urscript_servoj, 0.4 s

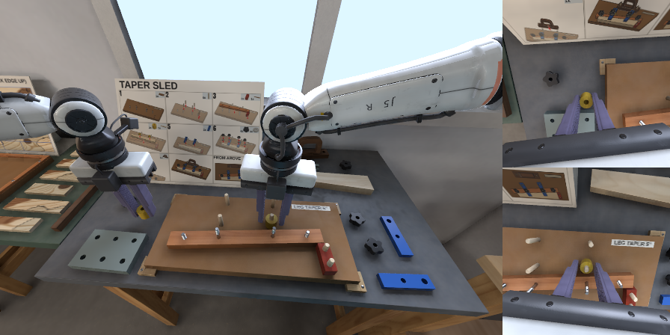R joints 115 16 -113 103 -70 70 -94, 405 -36 54, 0 0 -100, -12 -99 0, 37. L joints 116 58 -119 113 100 -79 54, 419 277 46, 0 0 -100, 6 -100 0, 26. Torso joints 325. Base. Camera 154 3 440, 74 2 -67, 3 -100 0
servoj([2.0000, 0.2878, -1.9805, 1.8047, -1.2169, 1.2213, -1.6480]) # right
rq_move(182) # right
servoj([2.0254, 1.0042, -2.0769, 1.9728, 1.7452, -1.3748, 0.9467]) # left
rq_move(203) # left
set_torso([0.325])
set_base([0.000, 0.000, 0.0000])

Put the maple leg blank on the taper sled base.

servoj([2.1024, 0.3766, -2.0144, 1.6825, -1.0907, 1.3165, -1.4642]) # right
rq_move(125) # right
servoj([2.0580, 0.7891, -2.0178, 1.9921, 1.8436, -1.3599, 1.1530]) # left
rq_move(255) # left
